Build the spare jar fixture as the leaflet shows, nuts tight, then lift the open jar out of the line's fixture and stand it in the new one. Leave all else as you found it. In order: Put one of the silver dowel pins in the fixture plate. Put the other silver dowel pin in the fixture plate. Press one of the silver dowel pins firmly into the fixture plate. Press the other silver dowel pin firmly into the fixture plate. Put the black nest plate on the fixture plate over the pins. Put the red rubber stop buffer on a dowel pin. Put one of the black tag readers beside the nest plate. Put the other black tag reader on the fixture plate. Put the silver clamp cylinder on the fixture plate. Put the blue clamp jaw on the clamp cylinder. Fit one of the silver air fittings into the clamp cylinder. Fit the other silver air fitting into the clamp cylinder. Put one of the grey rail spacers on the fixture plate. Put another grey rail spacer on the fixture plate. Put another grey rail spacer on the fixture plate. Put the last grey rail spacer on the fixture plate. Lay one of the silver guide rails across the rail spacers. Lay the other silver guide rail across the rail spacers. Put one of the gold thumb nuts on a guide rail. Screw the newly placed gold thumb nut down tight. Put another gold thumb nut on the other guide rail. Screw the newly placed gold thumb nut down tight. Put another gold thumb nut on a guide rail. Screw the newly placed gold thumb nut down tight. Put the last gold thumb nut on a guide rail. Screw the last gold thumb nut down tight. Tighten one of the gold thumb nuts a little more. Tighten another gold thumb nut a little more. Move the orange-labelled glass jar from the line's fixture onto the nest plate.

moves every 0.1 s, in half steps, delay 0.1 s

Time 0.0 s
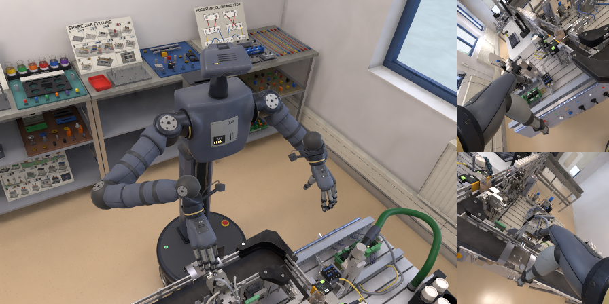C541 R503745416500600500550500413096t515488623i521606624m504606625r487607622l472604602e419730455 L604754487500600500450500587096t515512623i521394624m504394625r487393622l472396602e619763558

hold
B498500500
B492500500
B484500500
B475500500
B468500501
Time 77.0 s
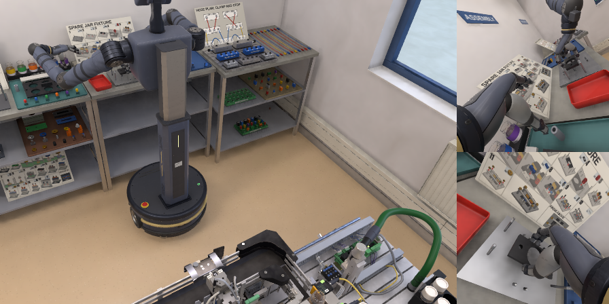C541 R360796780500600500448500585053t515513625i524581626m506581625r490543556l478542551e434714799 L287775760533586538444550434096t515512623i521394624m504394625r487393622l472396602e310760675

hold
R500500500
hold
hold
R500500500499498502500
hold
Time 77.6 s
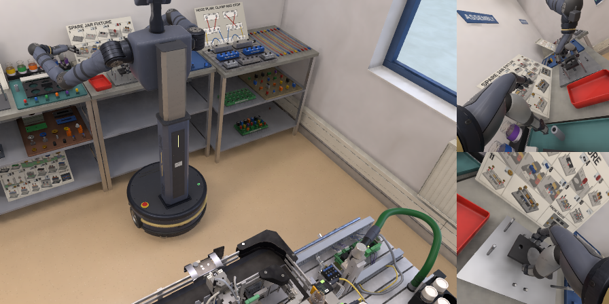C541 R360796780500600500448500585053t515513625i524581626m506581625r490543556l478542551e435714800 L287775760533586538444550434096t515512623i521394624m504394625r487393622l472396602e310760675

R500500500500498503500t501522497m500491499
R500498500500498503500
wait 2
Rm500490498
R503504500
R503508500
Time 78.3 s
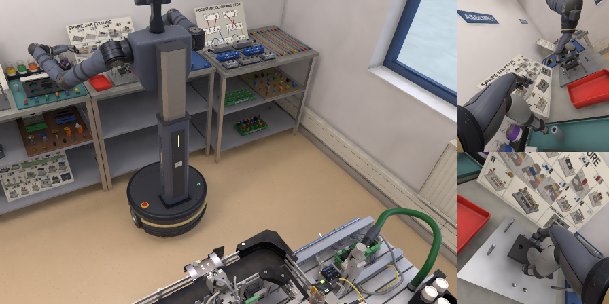C541 R360796780499600500447499585053t515513625i524581626m506581625r490543556l478542551e435714800 L287775760533586538444550434096t515512623i521394624m504394625r487393622l472396602e310760675

R501510498
R500514500498500499500
R499512502
R500510500
R501510498
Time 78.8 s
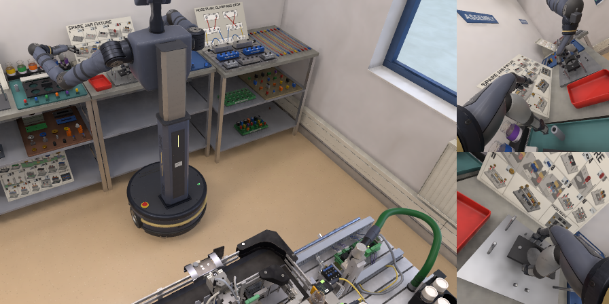C541 R360799780499600499447500585053t515513625i524580626m507580625r490543556l478542551e435716800 L287775760533586538444550434096t515512623i521394624m504394625r487393622l472396602e310760675

R502514501
R499498502
hold
hold
hold
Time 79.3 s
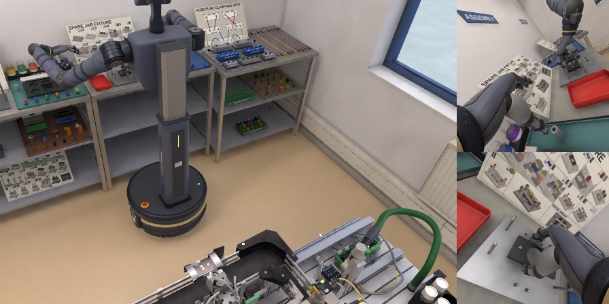C541 R360799780499600499447500585053t515513625i524580626m507580625r490543556l478542551e435716800 L287775760533586538444550434096t515512623i521394624m504394625r487393622l472396602e310760675

hold
hold
R502498501
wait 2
R503498503
R504500501
R504500501
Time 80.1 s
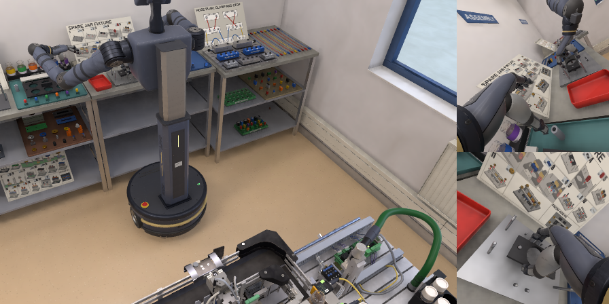C541 R361799780499600499447500585053t516513625i524580626m507581625r490543556l478542551e435716800 L287775760533586538444550434096t515512623i521394624m504394625r487393622l472396602e310760675

hold
R504500501
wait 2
Rt501529494i498485498m499486497
R504500501499500502500t501532492i498484497m499485496
R506502502497500503500t501534492i498482497m499483496
R507502503496500505500
hold
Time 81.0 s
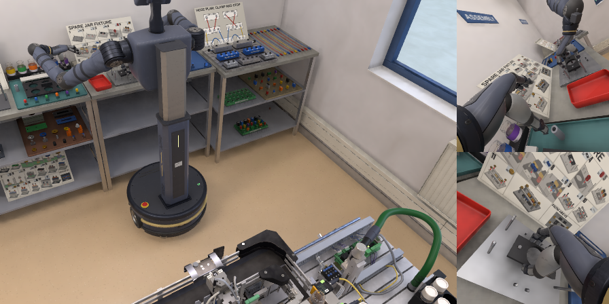C541 R361799780497600498446500584052t516513625i524580626m507580625r490543556l478542551e437716801 L287775759533586538444550434096t515512623i521394624m504394625r487393622l472396602e310760675

R506502505497502503500
R505502504498502506500
hold
R504502501497500503500
R503502503496500505500
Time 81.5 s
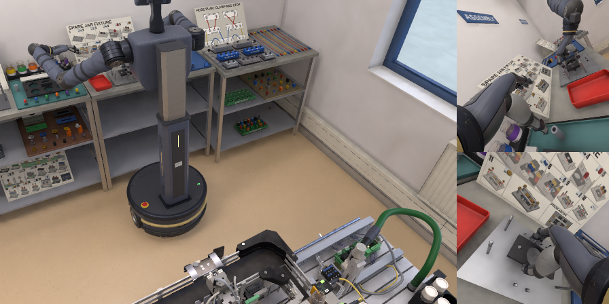C541 R361799780493600496447499585052t516513625i524580626m507580625r490543556l478542551e439717802 L287775760533586538444550434096t515512623i521394624m504394625r487393622l472396602e310760675

R505502504
R506502502497500503500
R504502501497500503500
hold
hold
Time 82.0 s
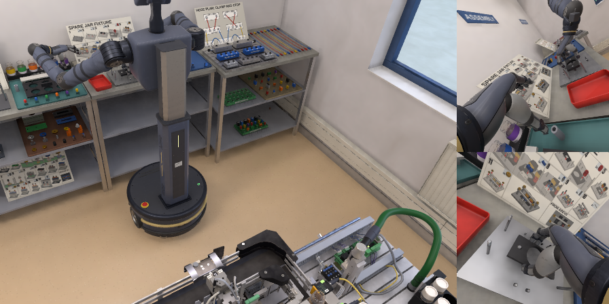C541 R361799780490599494447500585052t516513625i524580626m507580625r490543556l478542551e441718803 L287775760533586538444550434096t515512623i521394624m504394625r487393622l472396602e310760675

R504504501
R504508501
R504510501t500534491
R504512501
R504512501
R504512501
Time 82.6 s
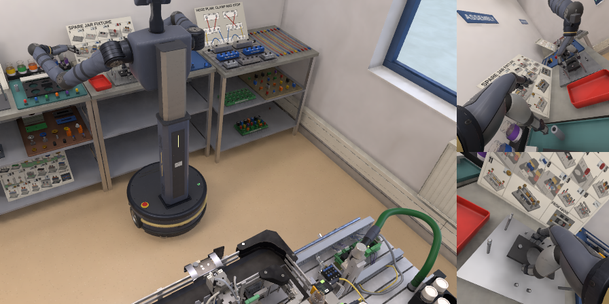C541 R361801780490599494447499585052t516513625i524580626m507580625r490543556l478542551e441719802 L287775760533586538444550434096t515512623i521394624m504394625r487393622l472396602e310760675

R504512501
R506512502
R506512502
R505512504
R506512502t500534492i498483497
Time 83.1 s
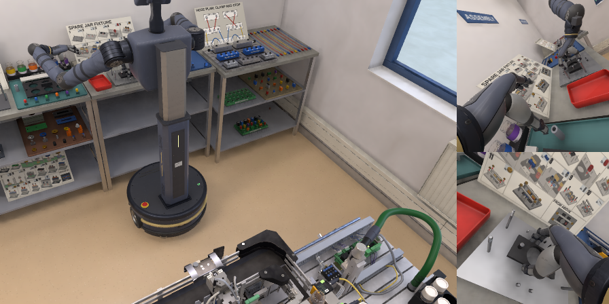C541 R361803780490599494447499585052t516513624i524580626m507580625r490543556l478542551e441721802 L287775759533586538444550434096t515512623i521394624m504394625r487393622l472396602e310760675

R506512502m499484496
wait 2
R506510502t499519497i499491499m500491498
R503506503t500502500i500499500m500499500
R503502503t500499500i500501500m500501500
R502500501t500498500i500503500m500503500
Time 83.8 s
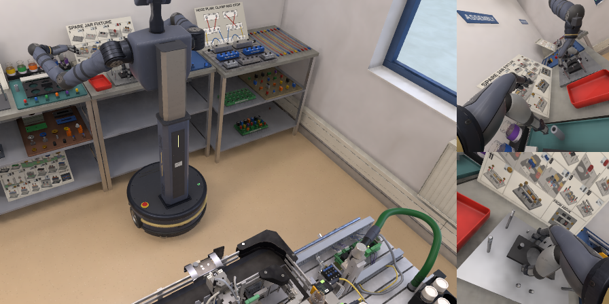C541 R361803780490599494447499585055t516511625i524581625m507580625r490543556l478542551e441720802 L287775759533586538444550434096t515512623i521394624m504394625r487393622l472396602e310760675

R503500500t500497500i500504500m500504500
Rt499494500i500507500m500507501r500499502l500499501
R501494498501500498500t499495500i500504500m500507501r500498504l500499504
R500488500501500496500t499498500r501497505l501497504
R498480499503500493500t500501500m499500500r500499506l501499505
